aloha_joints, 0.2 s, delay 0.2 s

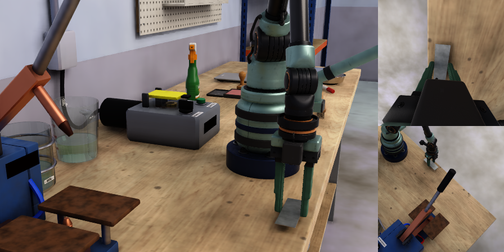R joints -25 18 142 20 26, 243 113 25, 0 0 -100, -1 -100 0, 35. Camera 992 228 401, -88 -37 -29, -39 92 0
[-0.437, 0.313, 2.476, 0.355, 0.452, 0.44]

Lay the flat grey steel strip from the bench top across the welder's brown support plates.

[-0.356, 0.254, 2.448, 0.443, 0.371, 0.01]
